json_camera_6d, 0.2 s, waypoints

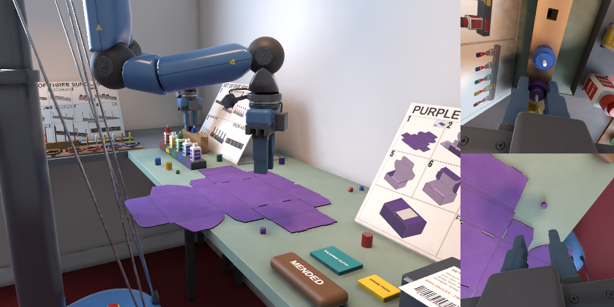R 71 25 807, 1 97 24, -39 23 -89, 30. L -168 -111 1618, 1 97 24, -89 11 -43, 23. Base. Camera 366, -1 -97 -24
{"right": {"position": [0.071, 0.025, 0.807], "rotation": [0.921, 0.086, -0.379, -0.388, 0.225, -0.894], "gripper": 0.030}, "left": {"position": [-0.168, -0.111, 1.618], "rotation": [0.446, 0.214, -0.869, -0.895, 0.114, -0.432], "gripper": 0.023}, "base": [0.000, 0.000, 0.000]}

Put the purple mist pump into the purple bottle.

{"right": {"position": [0.071, 0.025, 0.807], "rotation": [0.922, 0.087, -0.378, -0.388, 0.225, -0.894], "gripper": 0.030}, "left": {"position": [-0.168, -0.123, 1.615], "rotation": [0.447, 0.214, -0.869, -0.895, 0.114, -0.432], "gripper": 0.000}, "base": [0.000, 0.000, 0.000]}
